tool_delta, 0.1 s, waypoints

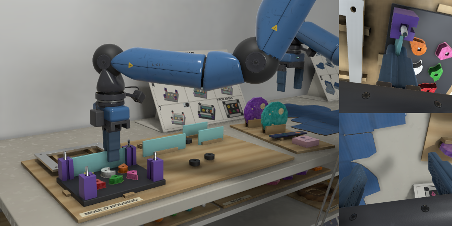R 444 203 1402, 0 100 0, -77 0 -63, 94. L -135 292 868, 0 100 0, 59 0 -81, 4. Base. Camera 345, 0 21 98, 100 -1 0

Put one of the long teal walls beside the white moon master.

R500500500 L500500501500501500510 B501500500
